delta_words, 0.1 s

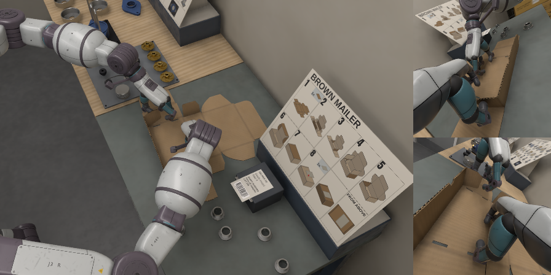R -58 1196 819, 1 100 0, -25 0 97, 31, tips 24 23 135, 24 94 137, 9 55 93. L -176 1152 932, 8 100 -5, -89 10 45, 29, tips 24 -24 133, 24 -93 135, 8 -54 93. Base. Camera 1201, 0 81 59, 100 0 0

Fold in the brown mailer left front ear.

R left 2 down 18 near 1 tipnear 2 open 5t500500500i498511506m500499499 L right 15 down 12 near 22 cw 4 tipright 1 close 1t500500500i500500500m500500500 B500500500
